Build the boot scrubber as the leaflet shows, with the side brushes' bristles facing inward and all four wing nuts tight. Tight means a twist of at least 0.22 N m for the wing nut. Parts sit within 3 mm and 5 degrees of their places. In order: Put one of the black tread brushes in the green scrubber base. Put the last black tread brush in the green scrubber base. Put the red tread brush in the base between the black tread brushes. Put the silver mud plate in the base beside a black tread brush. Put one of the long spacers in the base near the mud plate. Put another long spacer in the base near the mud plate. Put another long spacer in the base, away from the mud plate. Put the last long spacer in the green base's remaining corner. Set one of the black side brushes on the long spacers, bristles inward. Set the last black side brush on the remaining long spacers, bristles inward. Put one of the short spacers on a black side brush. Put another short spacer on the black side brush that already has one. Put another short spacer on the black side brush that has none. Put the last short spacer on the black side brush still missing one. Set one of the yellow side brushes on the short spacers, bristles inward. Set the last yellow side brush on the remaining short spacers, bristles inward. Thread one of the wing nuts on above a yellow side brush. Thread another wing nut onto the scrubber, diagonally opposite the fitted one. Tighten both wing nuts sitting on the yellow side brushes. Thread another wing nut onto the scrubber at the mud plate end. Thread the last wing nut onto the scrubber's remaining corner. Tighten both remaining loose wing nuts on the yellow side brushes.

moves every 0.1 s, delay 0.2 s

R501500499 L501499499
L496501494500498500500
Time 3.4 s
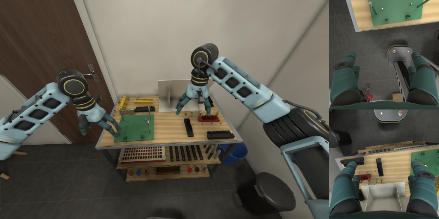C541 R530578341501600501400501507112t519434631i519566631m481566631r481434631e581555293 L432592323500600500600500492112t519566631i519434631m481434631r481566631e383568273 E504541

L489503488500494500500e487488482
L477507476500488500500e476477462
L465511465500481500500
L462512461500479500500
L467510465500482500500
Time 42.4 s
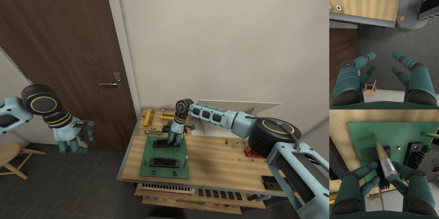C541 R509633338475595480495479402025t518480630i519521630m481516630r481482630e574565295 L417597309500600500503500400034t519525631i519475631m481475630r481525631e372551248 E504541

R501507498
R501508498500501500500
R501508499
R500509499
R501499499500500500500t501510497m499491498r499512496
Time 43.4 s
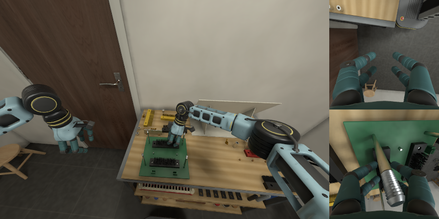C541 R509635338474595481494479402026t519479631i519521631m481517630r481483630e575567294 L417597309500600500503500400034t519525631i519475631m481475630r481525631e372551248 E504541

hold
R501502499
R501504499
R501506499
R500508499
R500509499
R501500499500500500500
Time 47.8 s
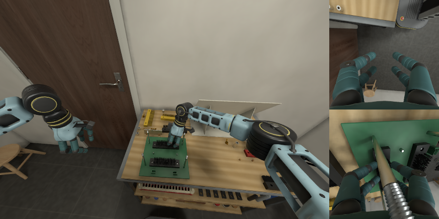C541 R509638338474595481492478403025t518480630i519521630m481517630r481483630e574568294 L417597309500600500503500400034t519525631i519475631m481475630r481525631e372551248 E504541

hold
Rt500509498i500482493m500493498r500510497 Lt500497500i500503500m500502500r500497500
Rt500504499i500492498m500497499r500504499 Lt500496500i500504500m500504500r500496500
Rt500499500i500501500m500501500r500499500 Lt500496500
Rt500497500i500503500m500503500r500497500 Lt500496500i500504500r500496500
Rt500497500i500503500m500504500r500496500 Lt500499500i500501500m500500501r500499500
Lt500492497i500513496m500512496r500487496
Lt500499500i500502500m500502500r500498500
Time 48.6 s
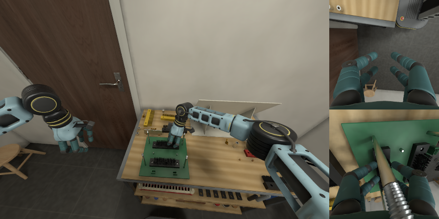C541 R509638338475595481492479403029t518478631i519523631m481517630r481481630e574568294 L417597309500600500503500400026t519521631i519479631m481478630r481521631e372551248 E504541

Ri500499500m500503501 Lt500490497i500514495m500515495r500485495
Lt500501501i500500501m500500501r500500501
Lt500503501i500495502m500496502r500505502
Lt500506502i500492503
Lr500506502
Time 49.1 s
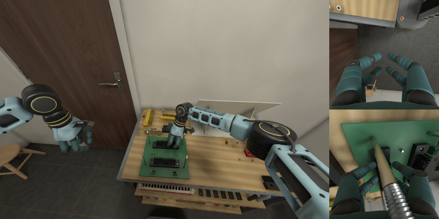C541 R509638338475595481492478403032t518476631i519524631m481521630r481478630e574568294 L417597309500600500503500400008t519513629i519489628m481488628r481511628e372551248 E504541

R501499499m500501500
R500493499 L508501504
R500484499500500499500 L517503512500501500500
R501467499m500502500r500498500 L533507525500502500500
R502450499t500499500i500501500m500503500 L549511538500503500500
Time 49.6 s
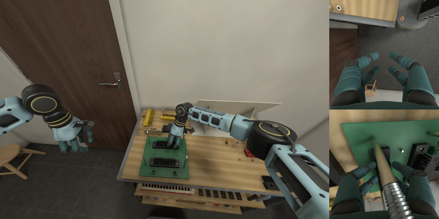C541 R509637338475595481492479403032t518476631i519524631m481522631r481478630e574567294 L418597309500600500503500400021t519519631i519481631m481481631r481519631e372551248 E504541

R507438498r500497500 L561515547501503500500
R514431496 L569516551501503500500
R529433494501500499500i500501500 L573516553501504500500
R544439491502499498500 L576515554501504500500e562520570
R561456490502499496500 L576516554502504500500
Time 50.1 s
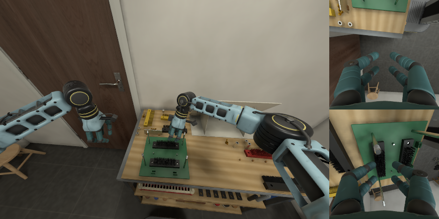C541 R510620338476595482492479403033t518475631i519525631m481525631r481475630e578559294 L434601323500600499500499400022t519519631i519481631m481481631r481519631e381562271 E504541

R574475489502499496500 L576516554502504501500
R581494489502500495500 L572518553502504500500
R585506489503500495500 L568521551502504500500
R586514488503500495500 L560529545
R587517488503499495500 L550538536503503500500
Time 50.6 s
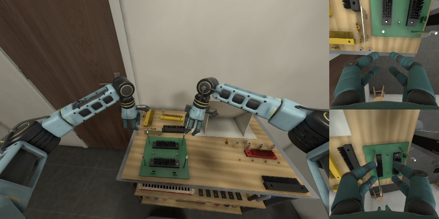C541 R532604335479597485491483402034t518475631i519525631m481525631r481475630e595551287 L462608344500600498495498400022t519519631i519481631m481481631r481519631e406568295 E504541

R588520488503499495500 L535543525
R588521489503500494500e534503460 L520543515
R589522490504500494500e529502461 L509536508
R589520490504500494500 L503527503
R589519490504500494500 L500517501
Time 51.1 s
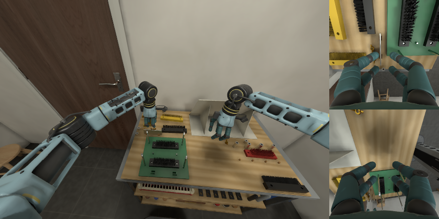C541 R564611332485598490491488401034t518475631i519525631m481525631r481475630e611553271 L480621358499600499491499400022t519519631i519481631m481481631r481519631e427571302 E504541

R589518489504500494500
R590518488504500494500
R590518488504500494500
R589518488504500494500
R587519488504500494500
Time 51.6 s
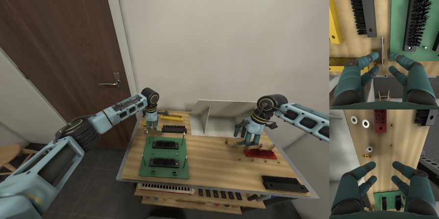C541 R598618329491599495490494401034t518475631i519525631m481525631r481475630e620554257 L481628359500600500491500400022t519519631i519481631m481481631r481519631e429574302 E504541

R577519489503500494500
R565519491503500495500
R546518493
R527516495502500497500
R512511497
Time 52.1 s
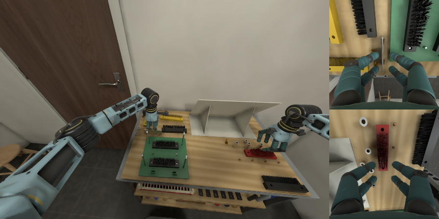C541 R630626325497600500490499401034t518475631i519525631m481525631r481475630e622556250 L481628359500600500491500400022t519519631i519481631m481481631r481519631e429574302 E504541

R504506498
hold
hold
hold
hold
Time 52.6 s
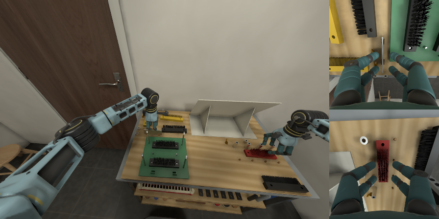C541 R637630324499600501490501401034t518475631i519525631m481525631r481475630e622557250 L481629359500600500491500400022t519519631i519481631m481481631r481519631e429574302 E504541

hold
hold
R497499500
hold
hold
R498498499
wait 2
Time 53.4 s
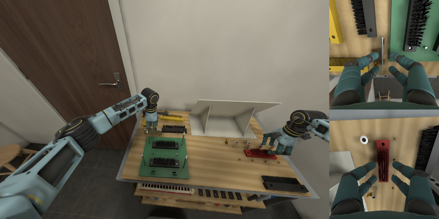C541 R636630325499600501490501401034t518475631i519525631m481525631r481475630e622557250 L481628359500600500491500400022t519519631i519481631m481481631r481519631e429574302 E504541

R499499499
R499501499501500500500
R500507499505499499500
R501514499510499499500
R501520499512499499500 L499499499
R501523499511499499500
R500521500
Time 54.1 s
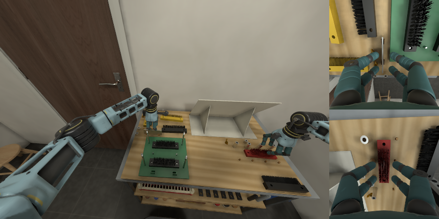C541 R636632325500600505491505401034t518475631i519525631m481525631r481475630e623558248 L481629359500600500491500400022t519519631i519481631m481481631r481519631e429574302 E504541

R500518501
R499513500502500500500
R499508500
hold
hold
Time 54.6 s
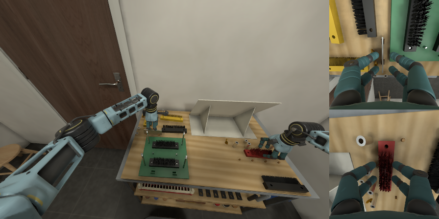C541 R637640325500599514491514401034t518475631i519525631m481525631r481475630e623559246 L481628359500600500491500400022t519519631i519481631m481481631r481519631e429574302 E504541

hold
Ri500499500
Rt500504500i500496500m500496500r500504500
hold
Ri500496500
Rt500503500i500499500m500496500r500503500
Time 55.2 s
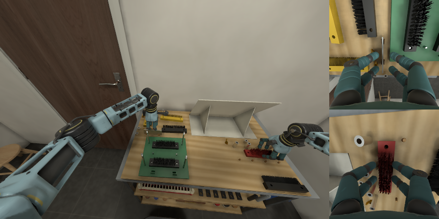C541 R637641325500599515491515401031t518477631i519524631m481524631r481476630e623560246 L481628359500600500491500400022t519519631i519481631m481481631r481519631e429574302 E504541

Ri500496499m500496499r500503499
Rt500507498i500488496m500489497r500511497
Rt500511496i500481493m500482493r500518494
Rt500512496i500480493m500481493r500518494
R499495499i500481493
R499490499
R500483499
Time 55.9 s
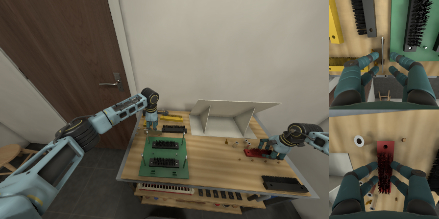C541 R637641325500599515491515401025t518480630i519521630m481521630r481480630e623560246 L481628359500600500491500400022t519519631i519481631m481481631r481519631e429574302 E504541

R501477498
R501477498
R500480498
R500486499
hold
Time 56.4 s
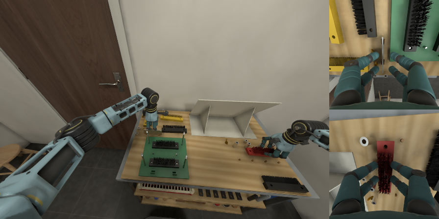C541 R637635325500599515491515402025t518480630i519521630m481521630r481480630e624558244 L481628359500600500491500400022t519519631i519481631m481481631r481519631e429574302 E504541

hold
hold
hold
L499506500
L499512501
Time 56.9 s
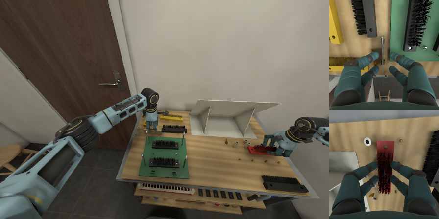C541 R638632325500599515491515401025t518480630i519521630m481521630r481480630e624558244 L481628359500600500491500400022t519519631i519481631m481481631r481519631e429574302 E504541

L500519502
L500522503
L500523502
L500522501
L500518500
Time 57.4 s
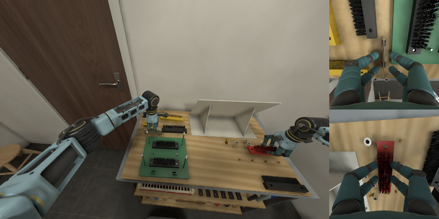C541 R637632325500599515491515401025t518480630i519521630m481521630r481480630e624558244 L481634360500600500491500400022t519519631i519481631m481481631r481519631e430575302 E504541

L500513500
hold
hold
L499501499
hold
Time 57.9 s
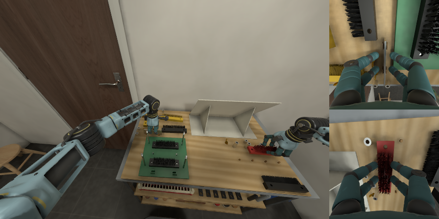C541 R637632325500599515491515401025t518480630i519521630m481521630r481480630e624558244 L481640361500600500491500400022t519519631i519481631m481481631r481519631e433578301 E504541

hold
hold
hold
L498499498
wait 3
Lt500496500i500504500m500505500r500495500
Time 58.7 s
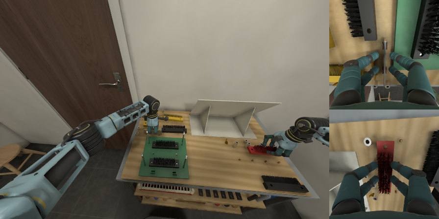C541 R637632325500599515491515401025t518480630i519521630m481521630r481480630e624558244 L481640361500600500491500400022t519519631i519481631m481481631r481519631e432578301 E504541

hold
Lt500496500i500504500m500505500r500495500
Lt500496500i500504500m500505500r500495500
Lt500496500i500504500m500505500r500495500
Lt500496500i500504500m500505500r500495500
Lt500496500i500504500m500505500r500495500
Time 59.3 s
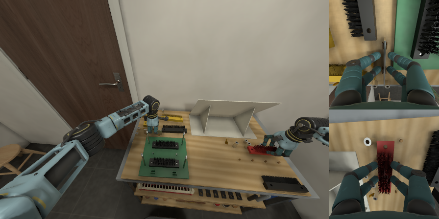C541 R637632325500599515491515401025t518480630i519521630m481521630r481480630e624558244 L481640360500600500491500400013t519515631i519485631m481486631r481513631e432578301 E504541

Lt500496500i500504500m500505500r500495500
Lt500496500i500504500m500505500r500495500
Lt500495500i500504500m500500499r500500499
R497498499 Lt500499500i500501500m500503499r500497499
R487497498 Lt500495497i500508496m500511495r500489495
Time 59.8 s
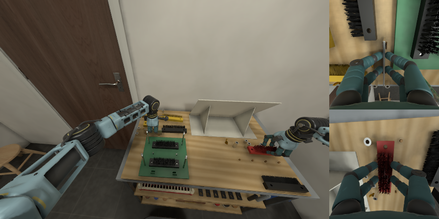C541 R637632325500599515491515401025t518480630i519521630m481521630r481480630e624558244 L481640361500600500491500400002t519509631i519491631m481491632r481508632e432578301 E504541

R473495498 L499499499t500491495i500515492m500518491r500482491
R449493498e502494497 L499492499t500488494i500519490m500521489r500479489
R428490497 L499481499500499500500
R413488497500499500500 L497462498i500517491e493483505
R405487496 L493446495500497500500e487478506
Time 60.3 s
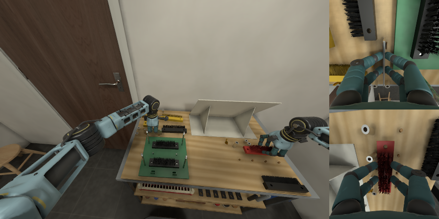C541 R629631325501599515491515402025t518480630i519521630m481521630r481480630e624557243 L481639360500600500491500400000t519507630i519492630m481492631r481507631e432578301 E504541

R402485498 L485435489500493500500e475476503
R400484498 L476432481500488500500
R400484498500499501500 L463437471499481500500
R400484497i500482494 L451444463499475500500
R401485497 L442455454499469500500
